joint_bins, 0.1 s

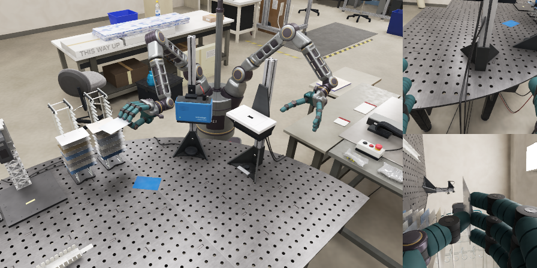R joints 22 30 13 118 12 -80 -32, 860 -488 353, 85 -51 17, -15 9 99, 0, tips 0 -13 231, 37 11 234, 0 11 233, -37 11 233. L joints 51 17 -8 100 59 79 -40, 581 549 250, 68 -63 -38, -67 -74 4, 202, tips 0 120 232, 37 -117 234, 0 -117 234, -37 -117 234. Torso joints 6. Camera 2254 52 1276, -81 -7 -58, -8 100 0

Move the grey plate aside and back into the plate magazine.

127 128 128 128 132 126 126 0 128 128 128 128 128 128 128 128 128 128 128 128 128 128 128 128 128 128 128 255 128 128 128 128 128 128 128 128 128 128 128 128 128
